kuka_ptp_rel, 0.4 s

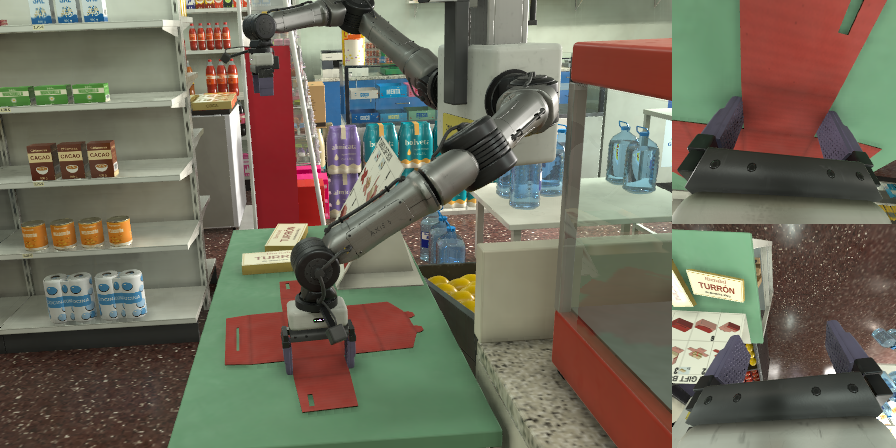R joints -30 131 29 92 125 -81 21, 506 -416 1242, 0 0 -100, 0 -100 0, 94. L joints 85 49 -120 57 107 -60 87, 595 504 872, 0 0 -100, 99 -13 0, 92. Torso joints 380. Base. Camera 816 1453 1412, -25 -92 -29, -96 27 -4

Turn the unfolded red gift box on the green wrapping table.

R: PTP_REL {A1 -0.03, A2 -0.01, A3 -0.01, A4 0.07, A5 -0.01, A6 0.06, A7 0.05}
L: PTP_REL {A1 2.53, A2 0.26, A3 -2.50, A4 8.51, A5 -2.90, A6 1.89, A7 8.37}
L: GRIP(86.0)
